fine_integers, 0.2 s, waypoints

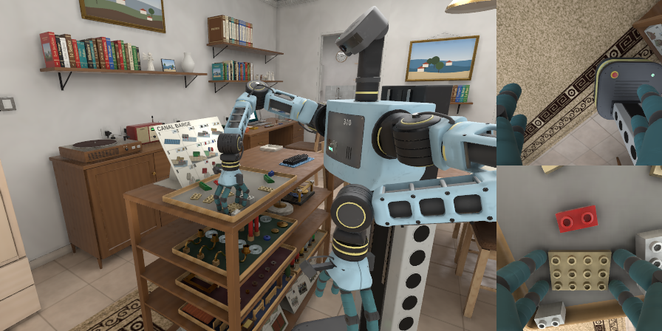R 422 -164 19, 0 0 -100, -83 -56 0, 66, tips 19 -40 131, 19 42 131, -19 41 131, -19 -42 131. L 283 343 -1, 0 0 -100, 0 -100 0, 112, tips 19 66 131, 19 -66 131, -19 -66 131, -19 66 131. Base. Camera 544 734 421, -19 -94 -27, -98 20 -2
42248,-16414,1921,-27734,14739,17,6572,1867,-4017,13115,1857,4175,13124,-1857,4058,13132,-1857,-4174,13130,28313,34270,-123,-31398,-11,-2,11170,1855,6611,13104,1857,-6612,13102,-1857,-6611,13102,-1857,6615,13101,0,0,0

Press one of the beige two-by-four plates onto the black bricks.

42309,-16456,1759,-27736,14746,48,4725,1867,-3632,13116,1857,3758,13128,-1857,3742,13132,-1857,-3693,13130,28320,34256,-116,-31399,-9,11,11170,1855,6612,13104,1857,-6612,13102,-1857,-6611,13102,-1857,6616,13100,2,-3,1
